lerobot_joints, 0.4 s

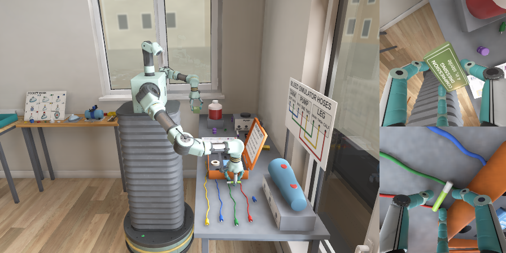R joints 45 42 -52 70 -139 96 77, 527 -338 21, 0 19 -98, -1 98 19, 43, tips 0 -29 146, 26 15 146, -26 15 146. L joints 78 97 -89 124 -124 96 3, 285 487 205, 0 0 -100, 100 9 0, 66, tips 0 47 147, 32 -20 146, -32 -21 146. Torso joints 445. Base. Camera 360 -1591 828, -6 93 -35, 100 5 -3
{"right_j1.pos": 45.1, "right_j2.pos": 42.5, "right_j3.pos": -51.6, "right_j4.pos": 70.0, "right_j5.pos": -139.4, "right_j6.pos": 95.8, "right_j7.pos": 77.4, "right_grip.pos": 30, "right_thumb_x.pos": 0.0, "right_thumb_y.pos": -29.0, "right_thumb_z.pos": 145.9, "right_index_x.pos": 25.8, "right_index_y.pos": 14.9, "right_index_z.pos": 146.0, "right_middle_x.pos": -25.7, "right_middle_y.pos": 14.9, "right_middle_z.pos": 145.7, "left_j1.pos": 78.5, "left_j2.pos": 97.2, "left_j3.pos": -89.5, "left_j4.pos": 123.7, "left_j5.pos": -124.1, "left_j6.pos": 96.1, "left_j7.pos": 2.9, "left_grip.pos": 47, "left_thumb_x.pos": 0.0, "left_thumb_y.pos": 47.0, "left_thumb_z.pos": 146.8, "left_index_x.pos": 32.4, "left_index_y.pos": -19.8, "left_index_z.pos": 146.2, "left_middle_x.pos": -32.4, "left_middle_y.pos": -20.7, "left_middle_z.pos": 145.8, "t1.pos": 445.0, "forward.pos": 0.0, "left.pos": 0.0, "turn_left.pos": 0.0}

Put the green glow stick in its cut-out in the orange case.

{"right_j1.pos": 46.5, "right_j2.pos": 42.6, "right_j3.pos": -55.1, "right_j4.pos": 72.0, "right_j5.pos": -144.7, "right_j6.pos": 96.9, "right_j7.pos": 80.2, "right_grip.pos": 31, "right_thumb_x.pos": 0.0, "right_thumb_y.pos": -30.3, "right_thumb_z.pos": 146.8, "right_index_x.pos": 26.1, "right_index_y.pos": 15.3, "right_index_z.pos": 146.9, "right_middle_x.pos": -26.0, "right_middle_y.pos": 15.3, "right_middle_z.pos": 146.7, "left_j1.pos": 78.5, "left_j2.pos": 97.2, "left_j3.pos": -89.5, "left_j4.pos": 123.7, "left_j5.pos": -124.1, "left_j6.pos": 96.1, "left_j7.pos": 2.9, "left_grip.pos": 36, "left_thumb_x.pos": 0.0, "left_thumb_y.pos": 36.4, "left_thumb_z.pos": 145.7, "left_index_x.pos": 32.3, "left_index_y.pos": -13.9, "left_index_z.pos": 145.5, "left_middle_x.pos": -30.6, "left_middle_y.pos": -13.0, "left_middle_z.pos": 144.8, "t1.pos": 445.0, "forward.pos": 0.0, "left.pos": -0.2, "turn_left.pos": 0.0}
